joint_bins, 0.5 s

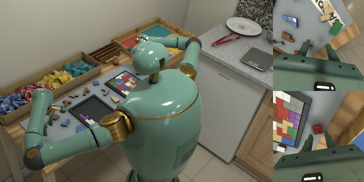R joints 104 70 -99 103 -122 97 -34, 492 -390 47, 0 0 -100, 62 -79 0, 39. L joints 71 67 -54 118 127 -126 -58, 449 336 83, 0 0 -100, -53 85 0, 56. Torso joints 226. Base. Camera -439 812 1215, 46 -59 -67, -73 -67 9

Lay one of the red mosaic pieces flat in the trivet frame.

122 126 128 125 128 121 131 90 128 128 128 128 128 128 128 131 128 128 128 128
